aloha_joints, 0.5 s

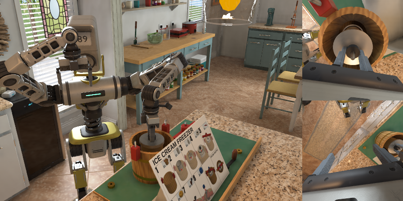R joints 132 26 -72 98 -43 115 -91, 268 -82 426, 0 0 -100, 0 100 0, 110. L joints -45 139 51 106 -59 77 132, 422 200 203, 0 0 -100, 99 -13 0, 35. Torso joints 475. Base. Camera 1357 -122 824, -86 30 -41, 33 94 0
[-0.778, 2.435, 0.884, 1.843, -1.036, 1.341, 2.307, 0.32, 2.310, 0.457, -1.257, 1.703, -0.742, 2.011, -1.586, 1.00, 0.475, 0.000, 0.000, 0.000]

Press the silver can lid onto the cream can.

[-0.773, 2.440, 0.887, 1.836, -1.030, 1.348, 2.305, 0.23, 2.309, 0.459, -1.257, 1.709, -0.742, 2.008, -1.585, 1.00, 0.476, 0.000, 0.000, 0.001]
